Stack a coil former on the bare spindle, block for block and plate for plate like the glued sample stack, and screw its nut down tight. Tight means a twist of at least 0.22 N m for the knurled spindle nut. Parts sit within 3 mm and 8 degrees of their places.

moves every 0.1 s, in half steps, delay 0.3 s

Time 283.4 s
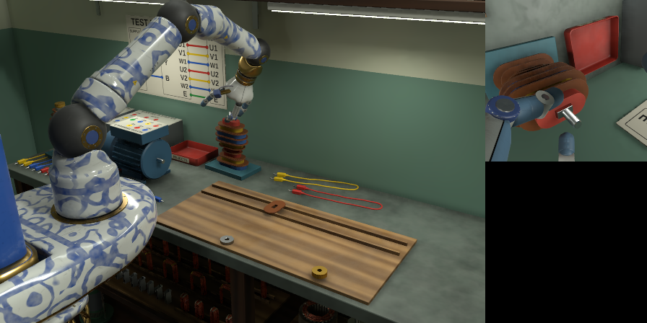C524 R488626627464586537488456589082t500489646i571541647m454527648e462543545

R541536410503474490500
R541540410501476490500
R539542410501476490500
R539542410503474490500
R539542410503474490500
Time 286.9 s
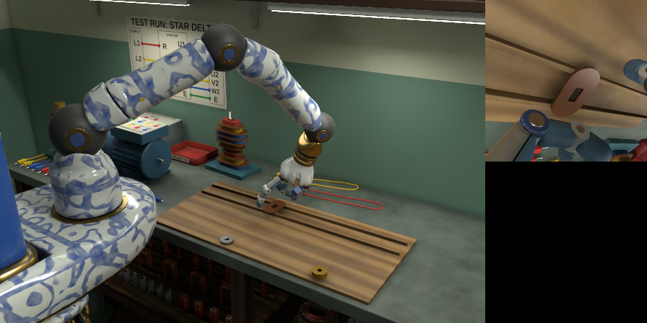C524 R521666555467591525427459555087t500528602i556532647m447531647e486554514

R502532500500500498500
R502528500t500499497
R500518500
hold
R500502500
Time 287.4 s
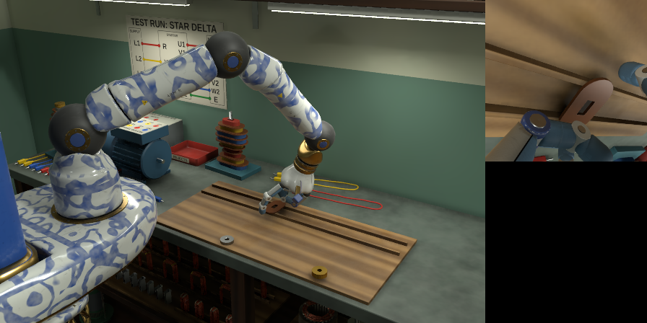C524 R522672555468591524427459555084t500527598i554531646m447531647e488559515

hold
Rt500500501
Ri490495500m508495500
Rt500501502i483491500m517491500
Ri484491500m516491500
Rt500501502i488493500m514492500
Rt500501502i486492499m516491498
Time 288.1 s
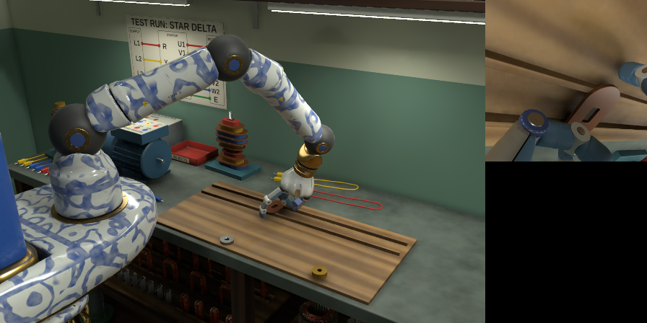C524 R522673555468592524427460555082t500527598i552530646m448530647e488559515

Ri485493499m516492498
Rt500500502
Ri485495498m515495498
hold
hold
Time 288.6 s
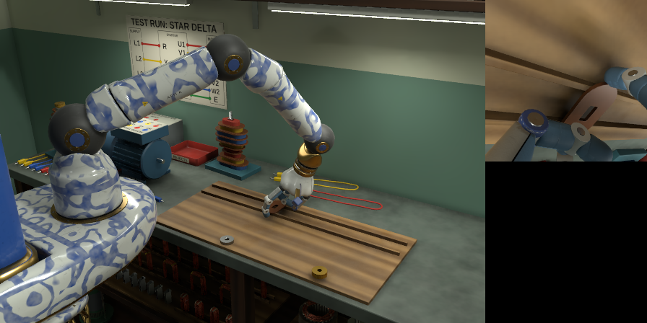C524 R522673555468591525427459555068t500528601i543523647m457523647e488559515

hold
R500492498
R500480500
R498460502500502500500
R497442506500506500500
R492428513500518502500
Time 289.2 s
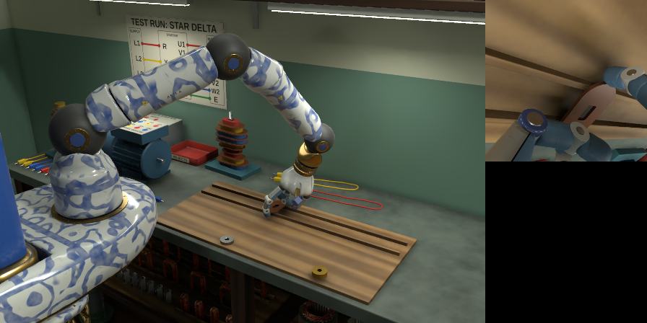C524 R522671555468591525427460555067t500528603i543521647m457521647e488558515

R487424524500530502500
R484430530500534502500e461440507
R482440536500536502500
R479448541502538502500
R477452543502538502500
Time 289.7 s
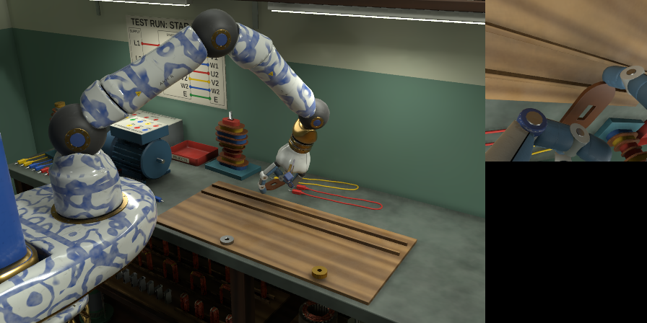C524 R520653559473591530439459568067t500528602i543521647m457520647e480543514

R475454545502538502500
R474460550502536502500
R472464552502536502500
R472466552502536502500
R473468554502538500500
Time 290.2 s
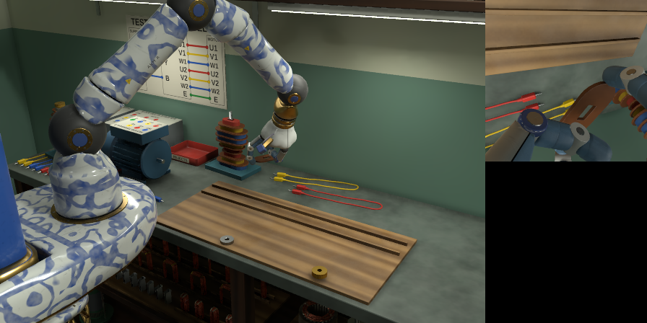C524 R514641572484591540467457584067t500528602i543521647m457520647e469531517

R471470556500538500500
R469472558500538500500
R471474558502536500500
R471476558502536500500
R469478558502538500500
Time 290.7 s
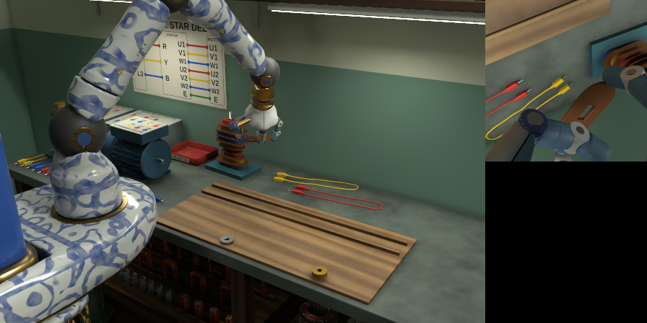C524 R506632587499590543498457590067t500528602i543521647m457520647e457523522

R467480561502538500500
R467482561502538500500
R469482560502538498500
R470482562502538498500
R470484562502538498500
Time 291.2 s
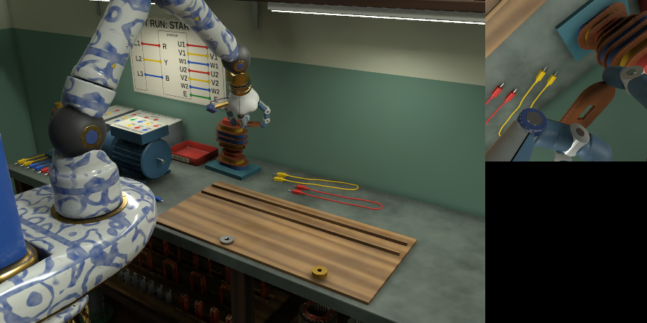C524 R499627602514589543528455585067t500528602i543521647m457520647e444520531

R470486562500536500500
R468486565500532500500
R468486567502526498500
R471486560502518498500
R476490547
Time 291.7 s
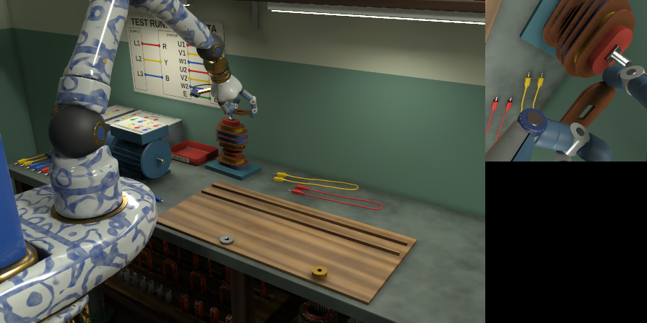C524 R491623619527589537554455571067t500528602i543521647m457520647e427523545

R484494532500502498500
R490496519
R495498511e489508509
hold
hold
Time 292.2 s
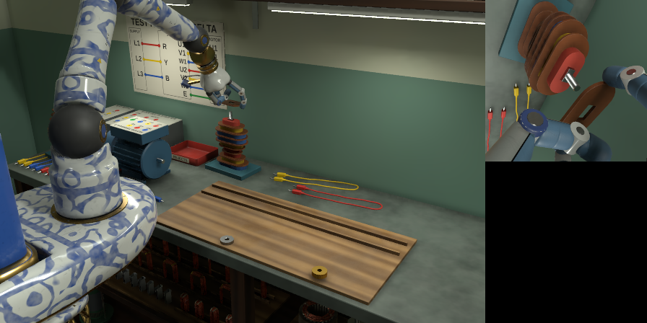C524 R485620630531589534559454566067t500528602i543521647m457520647e420528552

hold
R498504498500496500500
R498510498500492502500
R500518498
R502522498
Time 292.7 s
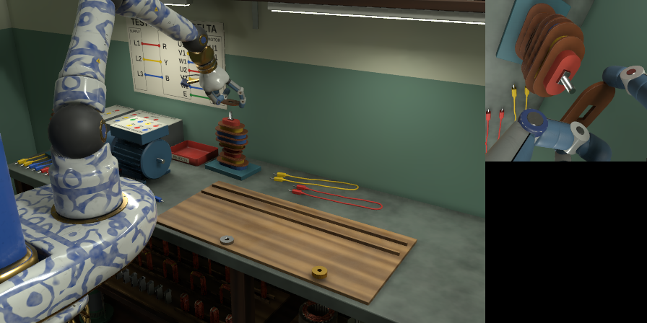C524 R485621631531589535558453567067t500528602i543521647m457520647e419529553

R498522500
R500518500
R500514500
R500512500
hold
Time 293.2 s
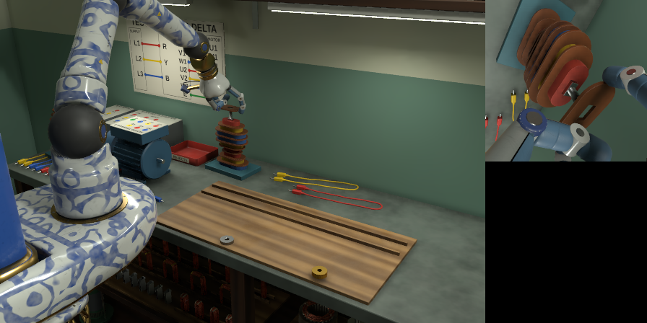C524 R485626631529589536557454568067t500528602i543521647m457520647e421530554

R500502498
hold
hold
R500508500
R500518500
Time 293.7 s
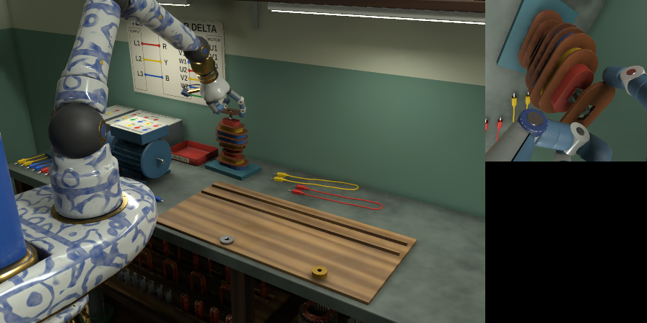C524 R485628631529589536557454568067t500528602i543521647m457520647e422530554

R502524500
R500524500
R500520500
R500514500
R500508498
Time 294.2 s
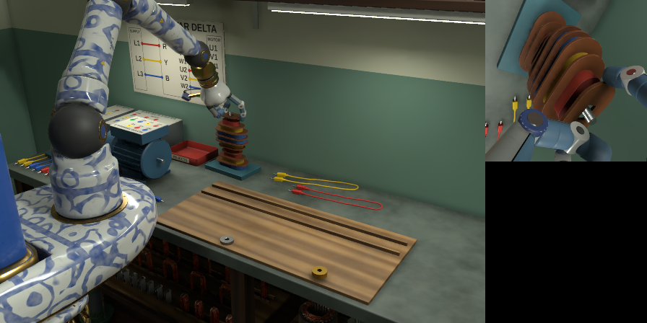C524 R485632631529589536557454568067t500528602i543521647m457520647e423532556

hold
hold
hold
Ri510506500m490506500
Ri516510499m484510499
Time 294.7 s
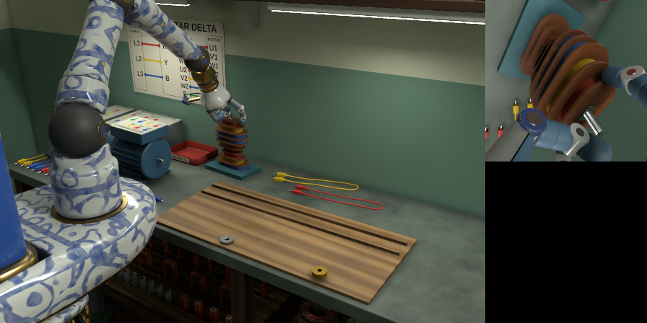C524 R485634631529589536557454568067t500528602i543521647m457520647e423533556

Ri517509499m483510499
Ri512508498m488508498
Ri500502500m500503500
Ri495500500m505500500
Ri494499501m506499501
Rt500500499
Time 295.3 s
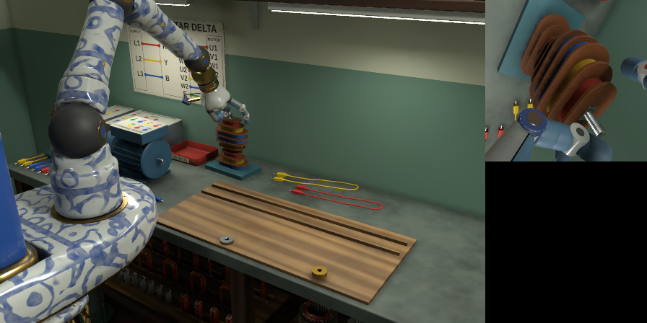C524 R485634631529589536557454568093t500528602i560531646m440531646e423533556

Rt500499496
Rt500499497i499500500
Rt500499497
Rt500499498
hold
Re481508512
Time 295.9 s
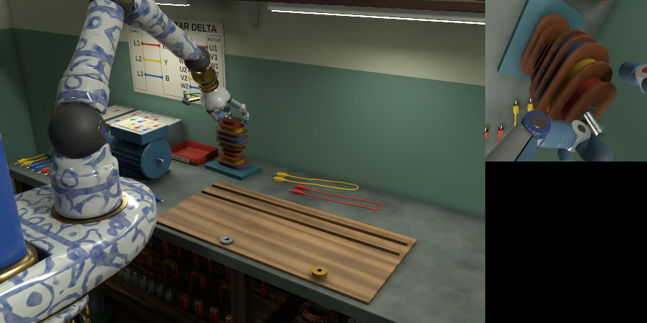C524 R485634631529589536557454568085t500527598i554531647m446530647e423533556

Re460518521
Rt500501501e453524526
R500500500e449530529
Rt500501502e445538531
Re443546531
Rt500500502e442556534
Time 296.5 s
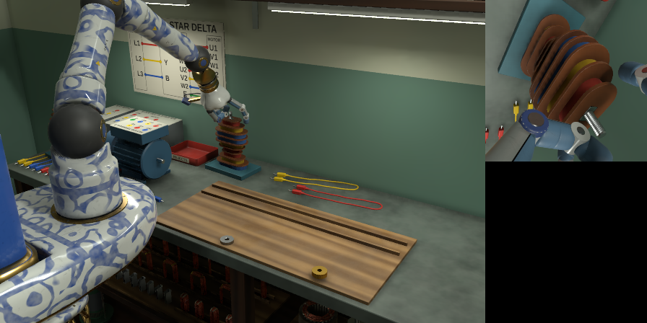C524 R485634631529589536557454568085t500527598i554531647m446530647e417536560

R502500500t500500502e444566535
Rt500501502e446578535
R502498502t500501502e452588532
Re461588527
Rt500499498
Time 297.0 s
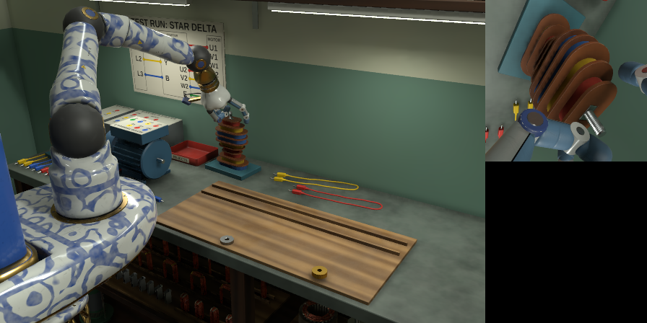C524 R485634630529589536557454568085t500528601i554531647m446530647e402549568

Rt500499497
hold
hold
R500498500
R500492500e496504501
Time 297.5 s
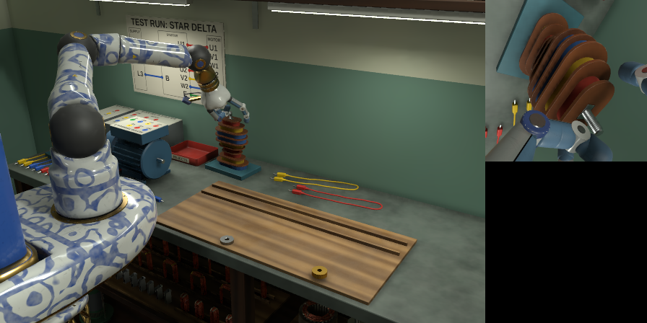C524 R485634631529589536557454568085t500528600i554531647m446530647e394564573

R500486498t500500501
R498478488
R501472478t500501502
R500476472t500501502
R498482470
R499488476t500499498
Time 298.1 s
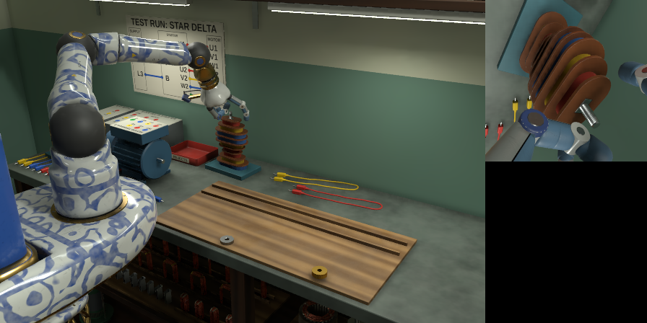C524 R485631629529589536557454568085t500528600i554531647m446530647e393562572

R500492484
R501496492
hold
hold
hold
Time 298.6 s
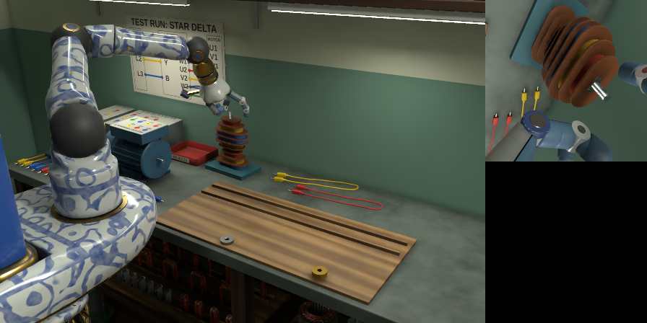C524 R485627623529589536557454568085t500528600i554531647m446530647e392558571

Rt500498506i501501500m499501500
Rt500483529i505503501m495503501
Rt500442550i511507501m489507501
Rt500407541i515509500m485509500
Rt500419520i512507499m488507499
Rt500444498
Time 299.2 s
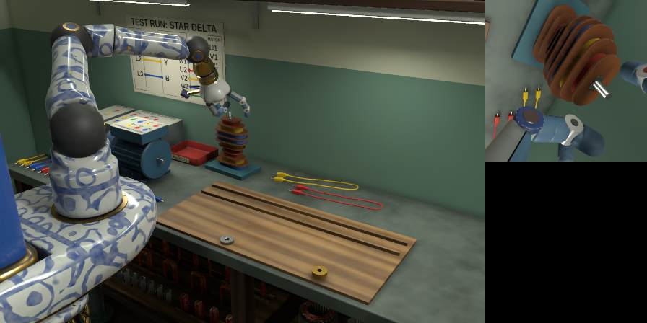C524 R485627623529589536557454568081t500509630i559534648m441534648e392558571

Rt500474494
hold
Rt500494498
Rt500499499
R499500494t500511500i495497500m505497500
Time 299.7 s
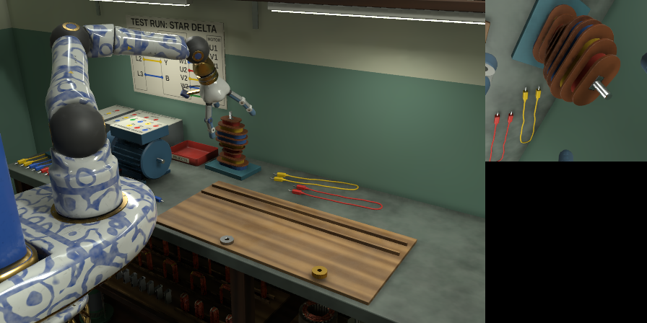C524 R485627623529589536557454568142t500419647i571541647m429541647e392558571

R500504484t500513500i490494500m510495500
R500510468t500512500i490494500m510494500e492498497
R499516448t500507500i490494500m509495500e487496494
R499520426496506502500t500506500i490494500m509495500e487492492
R499526409493514505500i490494500m509495500e489492493
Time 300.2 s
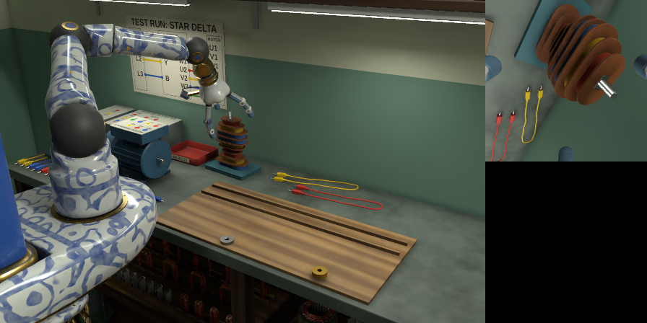C524 R485628620529589536557454568126t500430647i562536647m438536647e391558570

R499530397491520509500t500505500i490494500m509495500e494494497
R501532393487524512500t500506500i490494500m509494500e502498500
R500532391486528514500t500507500i490494500m510494500e508502503
R498532391488528514500t500508500i490494499m510494500e515500504
R500532391488528516500t500508500i490494494m510494497e523500507
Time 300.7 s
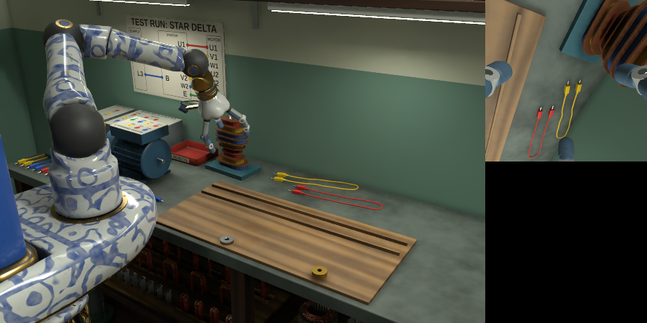C524 R484635595528592527568461563099t500439647i547527647m451528647e389556569

R500532391488528516500t500508499i489494490m510494492e531500508
R500532391488528516500t500508500i489494488m510494489e540504511
R500532391490528517500t500510497i490495491m511494489e548506514
R500532391492528517500t500512493i497498495m509495493e560508513
R501532393492526517500t500512489i497499498m504498496e568508512
